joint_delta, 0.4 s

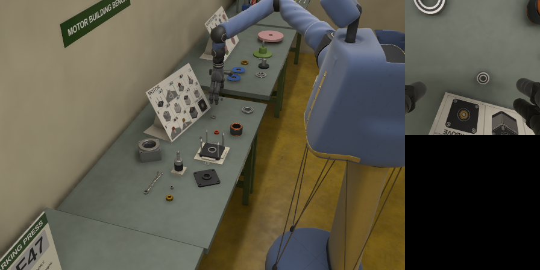R joints 110 65 -121 117 -76 1 60, 624 -455 140, 0 -1 -100, 18 98 -1, 121, tips 0 -74 177, 15 69 178, -15 69 178. Torso joints 749. Base. Camera 417 1676 1319, 11 -82 -56, -99 -14 0

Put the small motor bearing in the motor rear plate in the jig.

R436455474465570452507471t500512500i500481500m500481500 B500500500
